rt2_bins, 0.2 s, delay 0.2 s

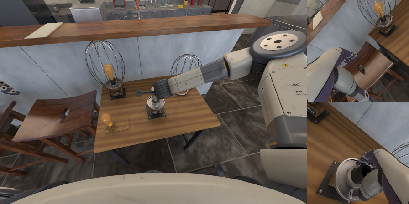R 527 -23 113, 0 -1 -100, 99 11 0, 64, tips 15 7 124, 21 87 126, 4 86 125, -12 87 122, -28 89 109. L 338 494 337, 0 0 -100, -100 0 0, 96, tips 15 12 123, 21 -106 124, 4 -106 125, -13 -107 122, -28 -104 102. Base. Head -1 51. Camera 126 -2 600, 63 -1 -78, -2 -100 0

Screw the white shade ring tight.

0 127 128 128 129 128 178 85 128 128 128 128 128 128 128 128 128 128 128 128 128 128 128 128 128 128 128 128 128 0 128 128 128 128 128 128 128 128 128 128 128 128 128 128 128 128 128 128 128 128
